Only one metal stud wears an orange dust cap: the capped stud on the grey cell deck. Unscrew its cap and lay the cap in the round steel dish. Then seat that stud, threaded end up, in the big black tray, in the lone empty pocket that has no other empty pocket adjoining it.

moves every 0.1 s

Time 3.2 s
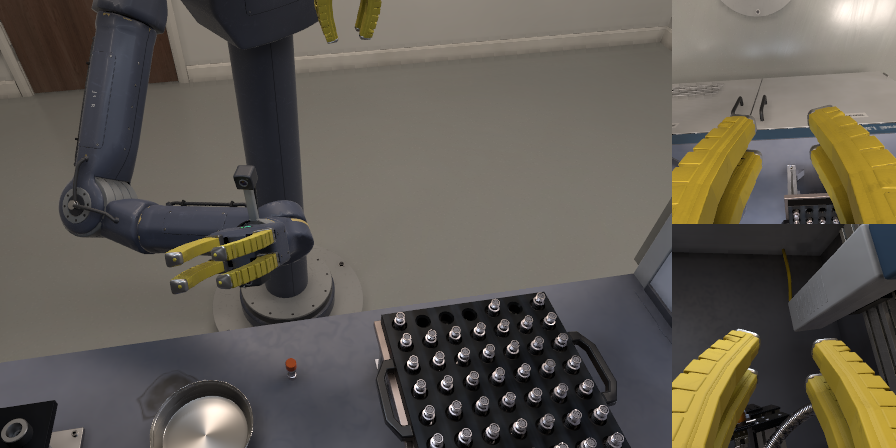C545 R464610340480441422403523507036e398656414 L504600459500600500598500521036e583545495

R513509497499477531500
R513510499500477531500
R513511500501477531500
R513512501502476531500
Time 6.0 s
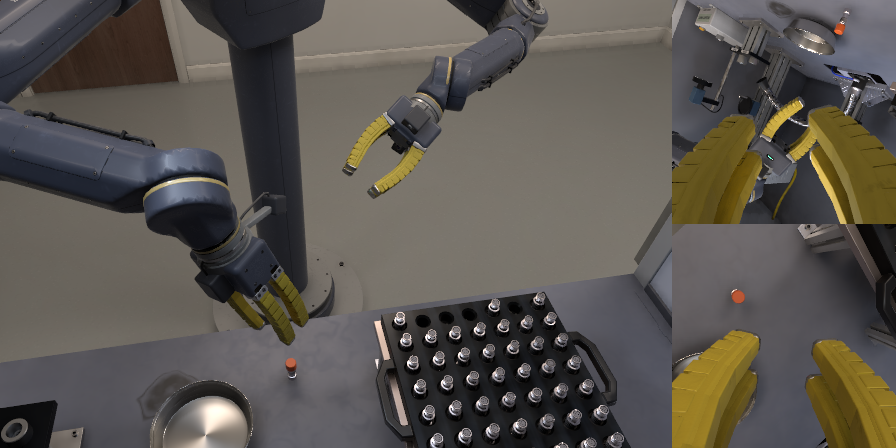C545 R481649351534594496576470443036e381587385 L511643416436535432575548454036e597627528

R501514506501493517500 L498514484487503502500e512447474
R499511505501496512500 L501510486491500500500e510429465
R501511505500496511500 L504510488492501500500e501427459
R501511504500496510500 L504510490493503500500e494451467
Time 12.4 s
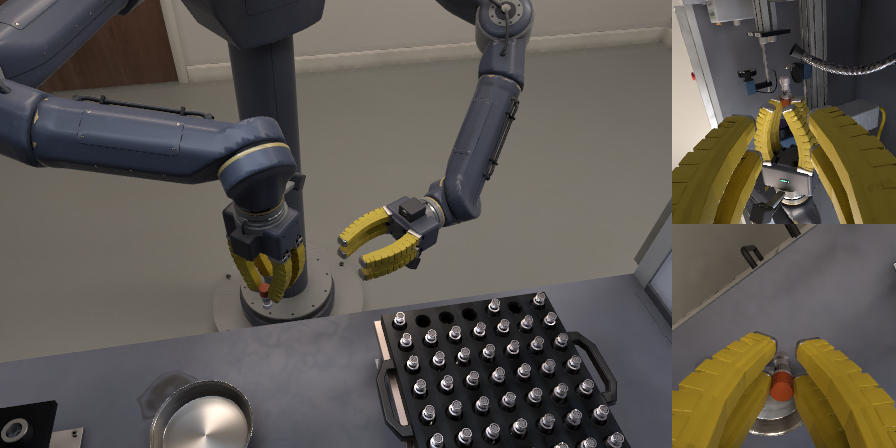C545 R476655371500600501586500449013e391583382 L506665392420500440560500420036e579612492

L477500483
L475499481
L473499480
L474500480
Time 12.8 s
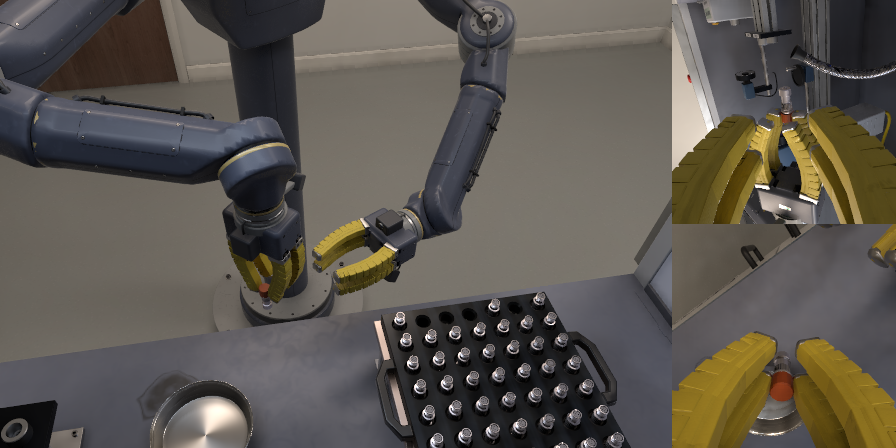C545 R476655371500600501586500449013e391583382 L495664384420500441559500420036e570614485

L474500480
L474500480
L473500480
L473500481
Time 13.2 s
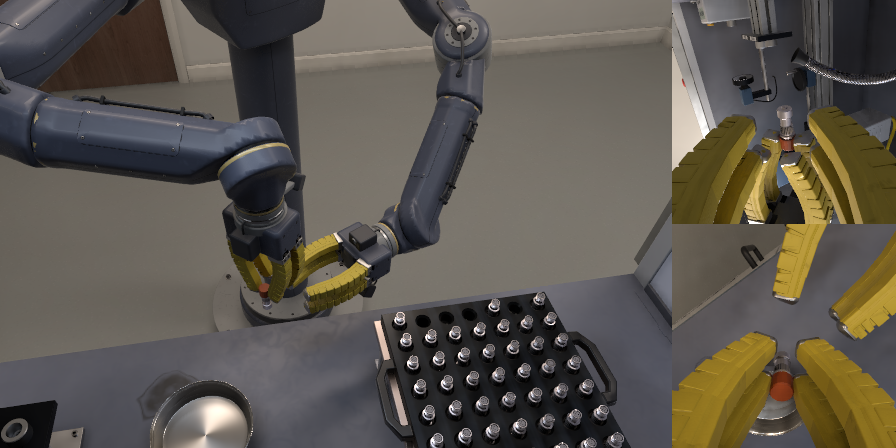C545 R476655371500600501586500449013e391583382 L484664375420500441559500420036e558616479

L474499481
L475500481
L479500484
L484500488
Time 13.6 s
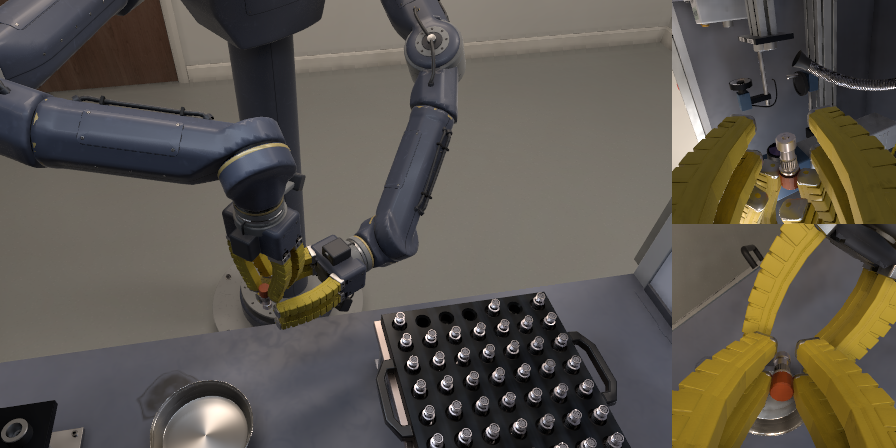C545 R476655371500600501586500449013e391583382 L474664368419500441559500419036e545618473

L493500493501499499500e491503498
hold
L501500500
hold
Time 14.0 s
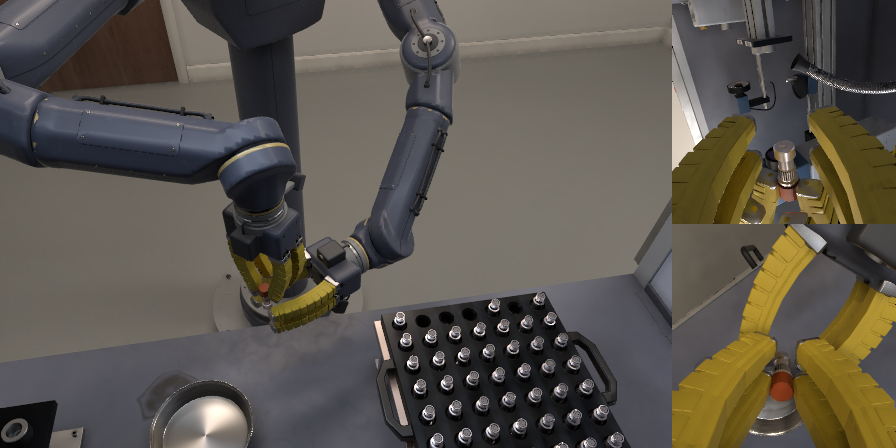C545 R476655371501600501586500449013e391583382 L473664367420501440560500420036e543619473

L500500500500500500464
hold
hold
hold
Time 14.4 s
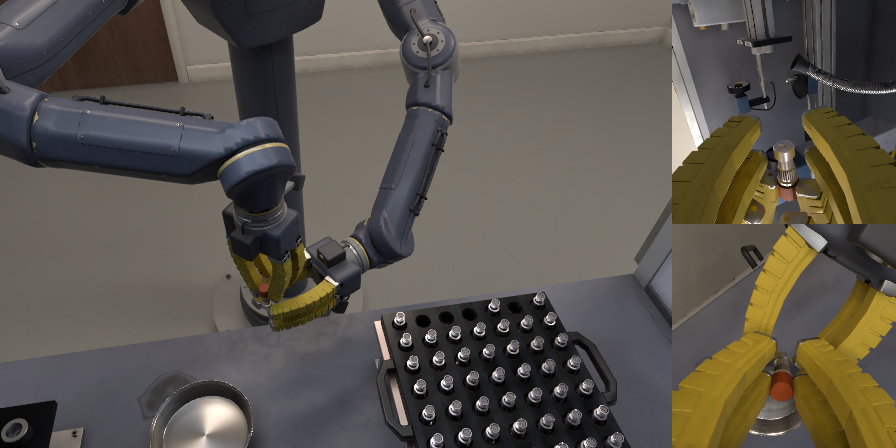C545 R476655371501600501586500449013e391583382 L473664367420501440560500420023e543619473

hold
hold
hold
hold
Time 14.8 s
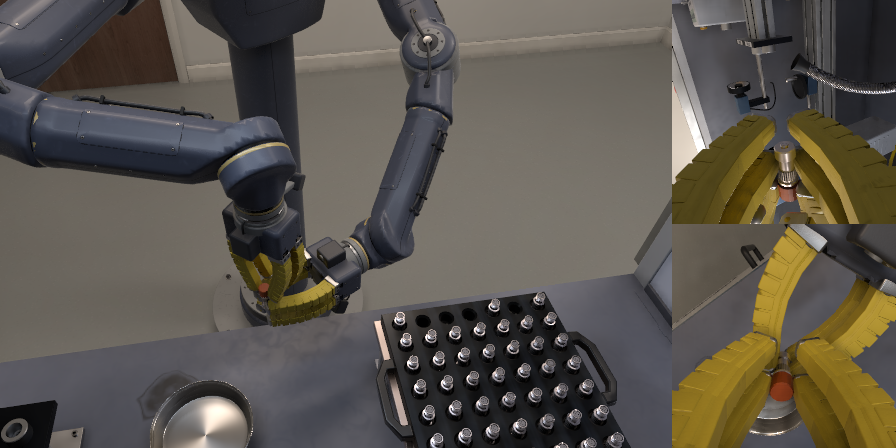C545 R476655371501600500586500449013e391583382 L473664367420501440560500420008e543619473

R500500500500499500500
R499500501500489500500
R497500501500477500500
R495500501500464500500
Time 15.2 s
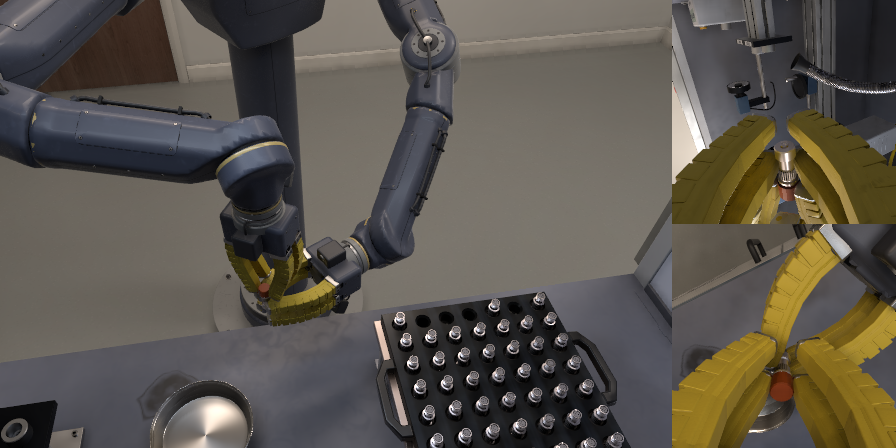C545 R475655372501600500595500470013e391584382 L473664367420501440560500420007e543619473

R494500501500454500500
R494500500500449500500
R494500499500448500500
R494500498500448500500
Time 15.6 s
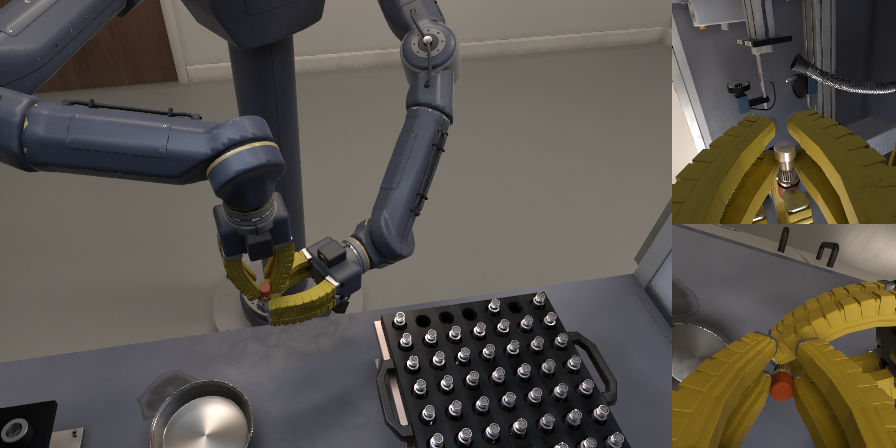C545 R472655371501600501591499543013e388587383 L473664367420501440560500420007e543619473

R494500497499448500500
R495500495499447500500
R497500494500447500500
R498500494500447500500
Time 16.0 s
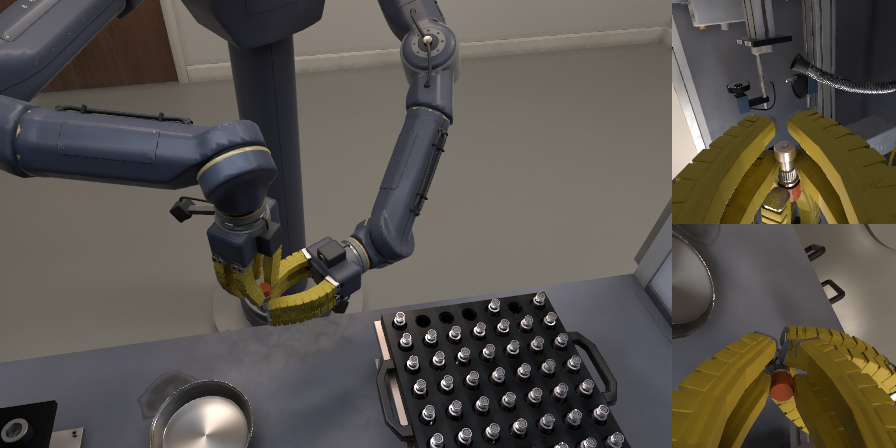C545 R470655369500600501535499594013e386589384 L473664367420501440560500420007e543619473

R499500494499447500500
R500500494499448500500
R502500493500448500500
R503500494500447500500
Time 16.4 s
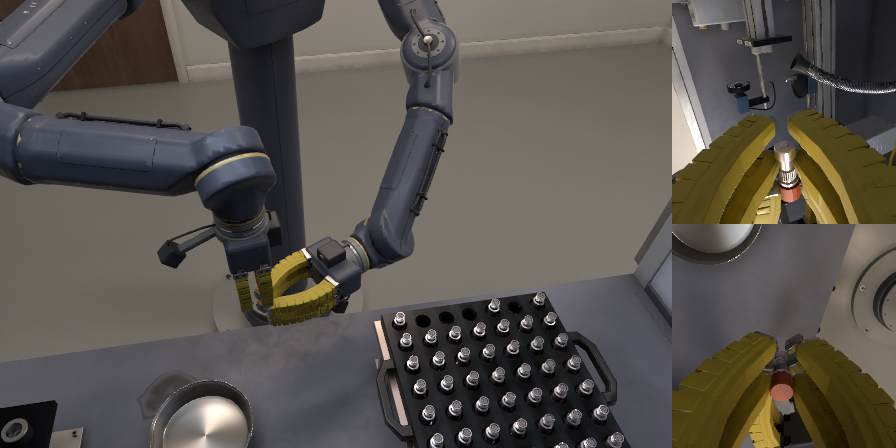C545 R470655367500600501470499595013e386592384 L473664367420501440560500420007e543619473

R504500495499447500500
R505500496499448499500
R506500496500448500500
R507500497500447500500
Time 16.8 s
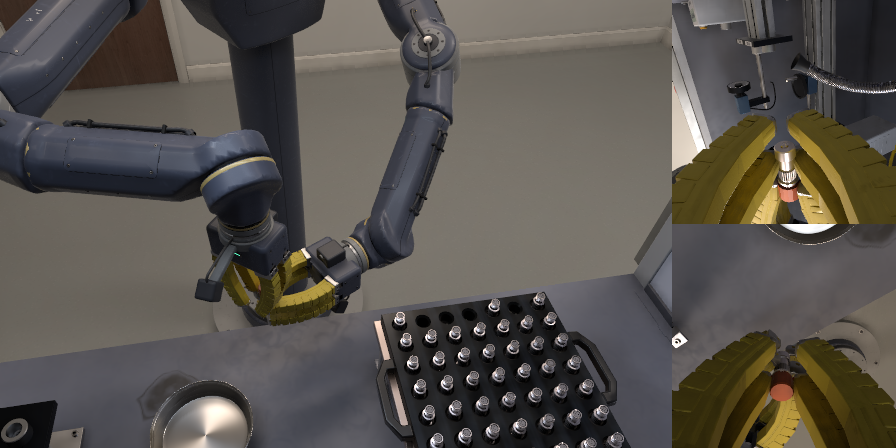C545 R472655364500600500408500539013e388596384 L473664367420501440560500420007e543619473

R508500499500447500500
R507500501500447499500
R507500502500448499500
R507500503500448500500
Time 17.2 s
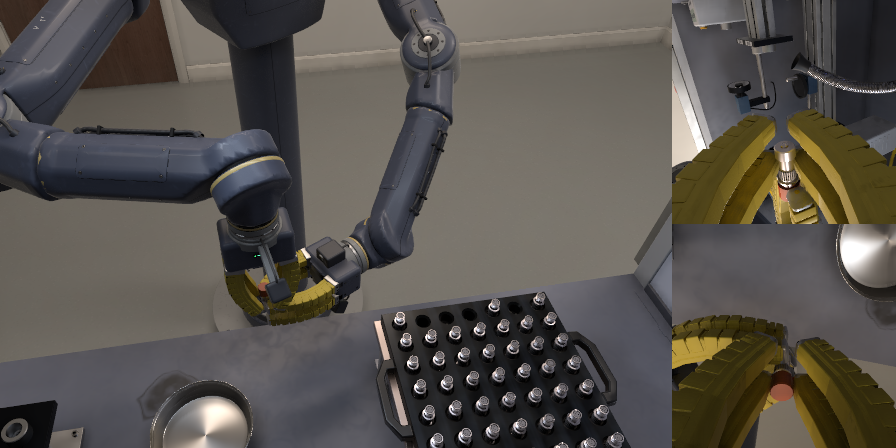C545 R475655364500600500407500463013e391600384 L473664367420501440560500420007e543619473

R507500504500447500500
R506500505500447500500
R504500506500448500500
R503500507500449500500
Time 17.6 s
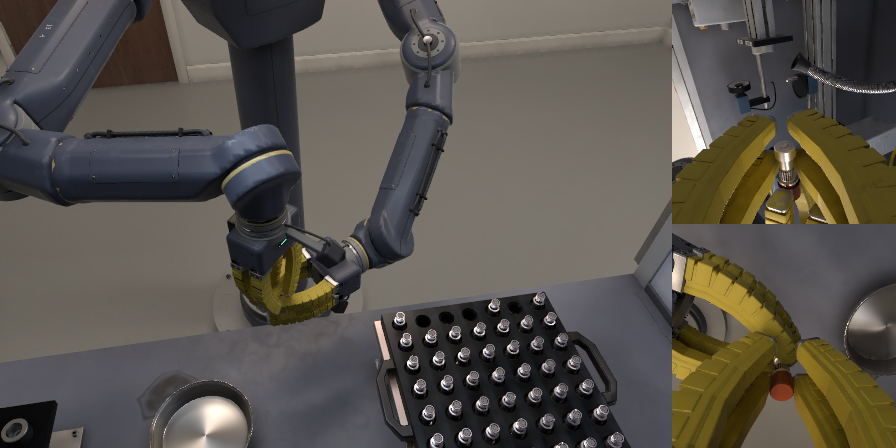C545 R478655366500600499459500409013e393604385 L473664367420501440560500420007e543619473

R502500507501451500500
R501500506501458500500
R501500504500469500500
R500500502500483500500
